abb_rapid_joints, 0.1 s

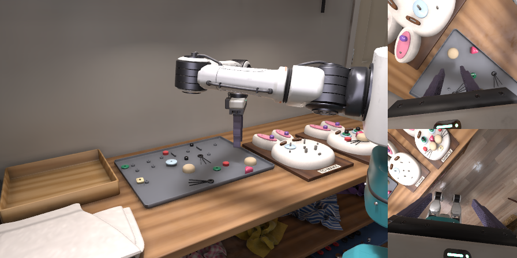R joints 110 14 -68 91 -68 115 -94, 371 -32 1091, 0 0 -100, 0 -100 0, 128. L joints 63 101 -67 108 -86 85 -70, 317 526 844, 1 0 -100, -98 -20 0, 50. Torso joints 278. Base. Camera -638 216 1238, 84 43 -33, 45 -89 -3
T_ROB_R: MoveAbsJ [110.0,14.0,-67.6,91.1,-67.8,115.3,-93.9], vmax, fine, tool0;
T_ROB_R: g_MoveTo 128.0;
T_ROB_L: MoveAbsJ [63.3,100.9,-67.4,108.1,-86.3,84.6,-70.4], vmax, fine, tool0;
T_ROB_L: g_MoveTo 49.7;
Set_torso [278.4];
Set_base [0.0,0.0,0.0];

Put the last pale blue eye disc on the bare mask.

T_ROB_R: MoveAbsJ [110.2,13.9,-67.5,90.7,-67.7,115.5,-94.0], vmax, fine, tool0;
T_ROB_L: MoveAbsJ [63.7,105.8,-71.0,103.7,-84.5,81.9,-76.7], vmax, fine, tool0;
T_ROB_L: g_MoveTo 53.7;
Set_torso [276.3];
